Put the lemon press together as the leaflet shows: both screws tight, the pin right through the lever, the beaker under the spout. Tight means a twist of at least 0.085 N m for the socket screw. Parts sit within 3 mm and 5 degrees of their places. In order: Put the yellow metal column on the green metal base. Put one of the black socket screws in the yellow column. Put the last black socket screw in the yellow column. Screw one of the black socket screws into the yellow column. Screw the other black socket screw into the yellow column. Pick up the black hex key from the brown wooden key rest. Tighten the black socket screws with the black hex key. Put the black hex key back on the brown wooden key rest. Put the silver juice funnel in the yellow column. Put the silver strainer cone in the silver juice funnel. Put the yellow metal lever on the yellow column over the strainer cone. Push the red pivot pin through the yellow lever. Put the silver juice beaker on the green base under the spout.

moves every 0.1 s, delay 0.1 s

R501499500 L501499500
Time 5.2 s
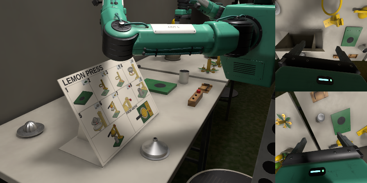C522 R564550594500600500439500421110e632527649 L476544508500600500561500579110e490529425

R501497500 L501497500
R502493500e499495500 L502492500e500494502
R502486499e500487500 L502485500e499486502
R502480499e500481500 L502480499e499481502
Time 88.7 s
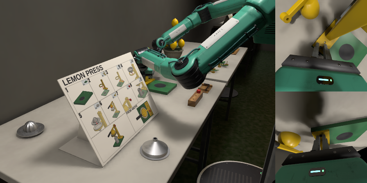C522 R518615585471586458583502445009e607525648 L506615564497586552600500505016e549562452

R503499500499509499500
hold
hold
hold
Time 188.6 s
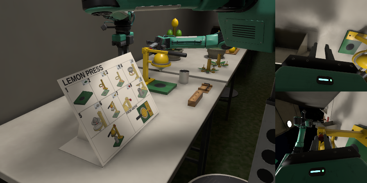C522 R518571584451500413478597513018e635560608 L485571514500600500548500588028e477498422

hold
R500495495
R499495495
R499495496
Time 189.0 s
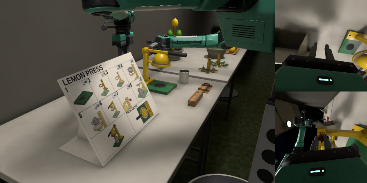C522 R519570584452501413478597513018e635560608 L485571514500600500548500588028e477498422

hold
R501498498
R501499497
hold
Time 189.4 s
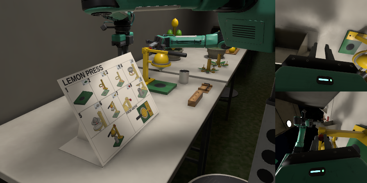C522 R518570583452501412478597513018e634560608 L485571514500600500548500588028e477498422

R501499498500500500500
R500499497501500500500
R500499497
R500499497
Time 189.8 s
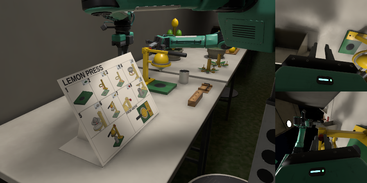C522 R517570582452501412478597513018e634560607 L485571514500600500548500588028e477498422

R500499496
R500499496
R500499496
R500499496500501500500
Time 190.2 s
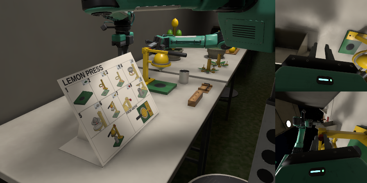C522 R516570581452501413478597513018e634560607 L485571514500600500548500588028e477498422

R500499496
R500499497
R499499496
R499499496
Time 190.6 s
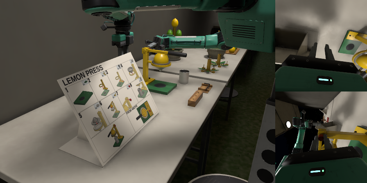C522 R516570579451501413478597514018e634561607 L485571514500600500548500588028e477498422

R499499496
R499499495
hold
R500499497
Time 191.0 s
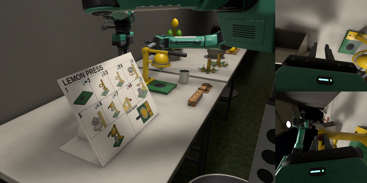C522 R515570578451501413478597513018e633561606 L485571514500600500548500588028e477498422

R500499496
hold
hold
R499499495500499500500
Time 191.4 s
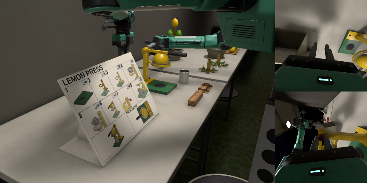C522 R515570578451501413478597513018e633561606 L485571514500600500548500588028e477498422

hold
hold
R501499499
hold
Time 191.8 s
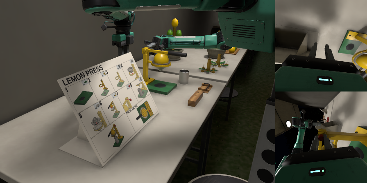C522 R515570578452501413478597513018e632561606 L485571514500600500548500588028e477498422

hold
hold
hold
R501499498500500500516
hold
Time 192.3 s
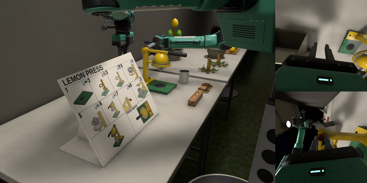C522 R515570578452501412478597513018e632561606 L485571514500600500548500588028e477498422

hold
hold
hold
hold
R504499504
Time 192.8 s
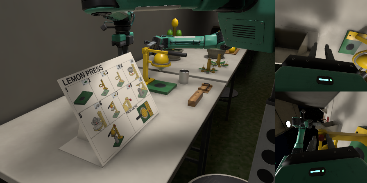C522 R515570577452501412478597513034e632561606 L485571514500600500548500588028e477498422

R508499512
R515499520502501501500
R524501523505503503500
R534506522511506507540
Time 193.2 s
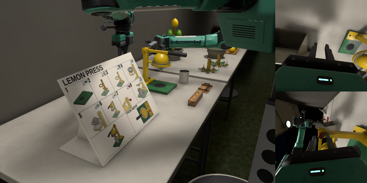C522 R518570583451502413478596515034e635560608 L485571514500600500548500588028e477498422

R546511517521509511540
R555514512528510514540
R559516507530509514524
R561519502532508513500
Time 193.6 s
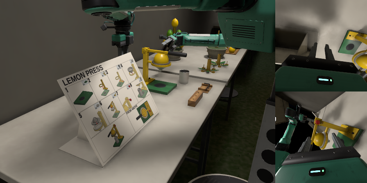C522 R539575591437520425466580550088e670560613 L485571514500600500548500588028e477498422

R562520498533507512500
R559521497533505510500
R555523497535503509500
R547523498534502507500
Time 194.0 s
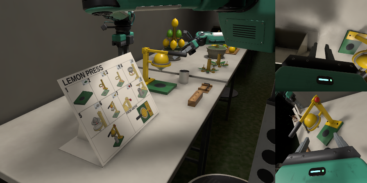C522 R563584591426539445462544582088e696553612 L485571514500600500548500588028e477498422

R534522497527501504500
R521521496519500502500
R507521496510500501500
R498517497504500500500
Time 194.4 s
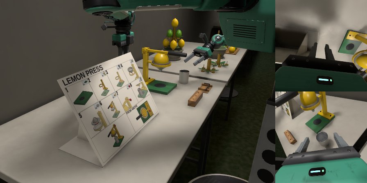C522 R578594590422552466462503592088e712544610 L485571514500600500548500588028e477498423

R497509498
hold
hold
R499505497
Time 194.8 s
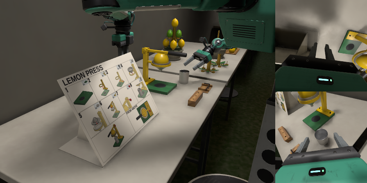C522 R577598590422553468462500592088e711546609 L485571514500600500548500588028e477498423

R496513496
R491522495
R488528494
R488529494
